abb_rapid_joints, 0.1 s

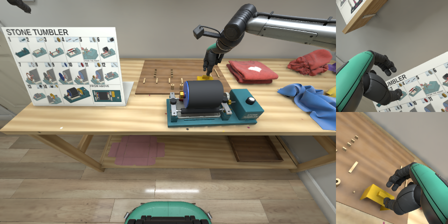R joints 120 42 -102 86 72 -64 54, 679 -181 108, 1 0 -100, 100 -6 1, 22, tips 15 28 124, 23 65 126, 6 65 125, -10 40 66, -22 39 60. L joints 145 76 -94 114 64 -73 49, 574 336 353, 48 9 -87, -86 -15 -49, 38, tips 15 -20 125, 24 -73 125, 6 -73 125, -10 -40 66, -21 -39 59. Torso joints 144. Base. Head 0 34. Camera 200 0 375, 65 0 -76, 0 -100 0
T_ROB_R: MoveAbsJ [120.2,41.7,-102.3,86.5,71.9,-64.4,54.0], vmax, fine, tool0;
T_ROB_R: g_MoveTo 22.2;
T_ROB_R: Set_thumb [14.6,28.0,124.3];
T_ROB_R: Set_index [23.4,65.4,125.9];
T_ROB_R: Set_middle [5.9,64.9,125.5];
T_ROB_R: Set_ring [-9.9,40.4,66.2];
T_ROB_R: Set_little [-21.6,39.0,60.1];
T_ROB_L: MoveAbsJ [145.3,75.7,-94.3,114.1,63.6,-72.9,49.1], vmax, fine, tool0;
T_ROB_L: g_MoveTo 38.0;
T_ROB_L: Set_thumb [14.8,-20.3,124.7];
T_ROB_L: Set_index [23.7,-73.4,125.1];
T_ROB_L: Set_middle [6.2,-73.3,125.3];
T_ROB_L: Set_ring [-9.5,-40.2,66.4];
T_ROB_L: Set_little [-21.0,-38.8,59.2];
Set_torso [143.6];
Set_base [0.0,0.0,0.0];
Set_head [0.1,34.4];

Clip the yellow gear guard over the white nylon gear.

T_ROB_R: MoveAbsJ [118.3,42.0,-102.8,87.3,69.9,-62.8,55.4], vmax, fine, tool0;
T_ROB_R: g_MoveTo 22.3;
T_ROB_R: Set_thumb [14.5,28.5,124.4];
T_ROB_R: Set_middle [5.9,65.1,125.5];
T_ROB_R: Set_ring [-9.9,40.4,66.3];
T_ROB_R: Set_little [-21.4,39.0,60.2];
T_ROB_L: g_MoveTo 37.9;
T_ROB_L: Set_thumb [14.7,-20.4,124.7];
T_ROB_L: Set_middle [6.2,-73.6,125.3];
T_ROB_L: Set_ring [-9.6,-40.3,66.4];
T_ROB_L: Set_little [-20.8,-38.8,59.2];
Set_base [0.1,0.0,0.0];
